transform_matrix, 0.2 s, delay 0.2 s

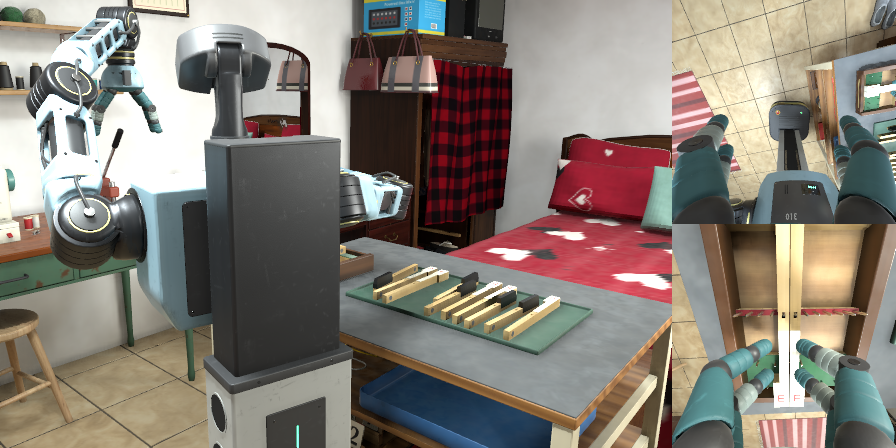R 490 -385 93, 0 -1 -100, -98 -20 1, 24, tips 19 -20 131, 19 20 131, -19 19 131, -19 -19 131. L 475 60 429, 0 0 -100, 0 -100 0, 112, tips 19 66 131, 19 -66 131, -19 -66 131, -19 66 131. Base. Camera -874 406 520, 81 -54 -23, -56 -83 0
right matrix: 0.199 -0.980 -0.004 0.490 -0.980 -0.199 -0.010 -0.385 0.009 0.006 -1.000 0.093; gripper: 0.024; thumb: 0.019 -0.020 0.131; index: 0.019 0.020 0.131; middle: -0.019 0.019 0.131; ring: -0.019 -0.019 0.131
left matrix: 1.000 0.000 -0.001 0.475 0.000 -1.000 0.001 0.060 -0.001 -0.001 -1.000 0.429; gripper: 0.112; thumb: 0.019 0.066 0.131; index: 0.019 -0.066 0.131; middle: -0.019 -0.066 0.131; ring: -0.019 0.066 0.131
base: 0.000 0.000 0.000

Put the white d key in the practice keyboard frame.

right matrix: 0.199 -0.980 -0.003 0.489 -0.980 -0.199 -0.003 -0.384 0.003 0.003 -1.000 0.096; index: 0.019 0.021 0.131; middle: -0.019 0.020 0.131; ring: -0.019 -0.020 0.131
left matrix: 1.000 0.000 0.000 0.475 0.000 -1.000 0.000 0.060 0.000 0.000 -1.000 0.429
